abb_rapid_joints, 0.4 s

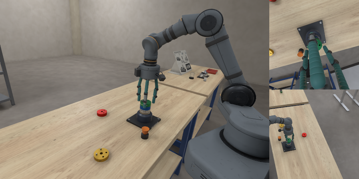R joints 43 -74 25 96 -19 68 -36, 495 87 979, 1 0 -100, 75 -66 1, 76. Torso joints 744. Base. Camera -79 516 1323, 79 -49 -36, -50 -86 7
MoveAbsJ [42.7,-74.0,25.2,96.1,-19.1,68.3,-36.2], vmax, fine, tool0;
g_MoveTo 76.3;
Set_torso [743.9];
Set_base [0.0,0.0,0.0];

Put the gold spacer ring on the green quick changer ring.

MoveAbsJ [39.5,-70.9,20.9,92.5,-22.4,78.1,-36.4], vmax, fine, tool0;
